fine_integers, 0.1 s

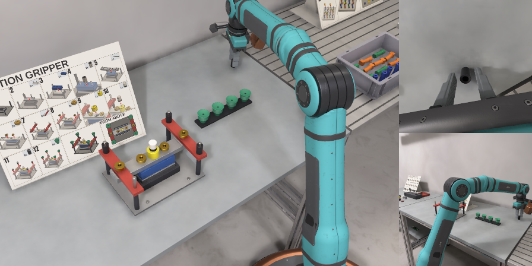R 812 -263 28, 0 1 -100, 90 -43 -1, 35. Base. Camera -172 697 1031, 54 -45 -72, -60 -80 4
81216,-26261,2849,-26524,-16689,6,3513,0,0,0

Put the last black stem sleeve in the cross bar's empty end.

81223,-26259,2498,-26533,-16693,2,3513,-2,-1,0
